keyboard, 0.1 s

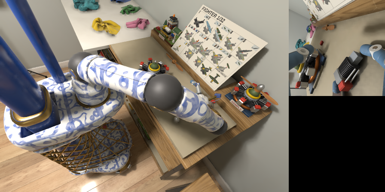R 303 550 467, -12 32 94, 4 95 -32, 92, tips 0 -54 147, 47 27 146, -47 27 147. Base. Camera 1451, 8 80 60, 99 -10 0

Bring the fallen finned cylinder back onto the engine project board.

> w1
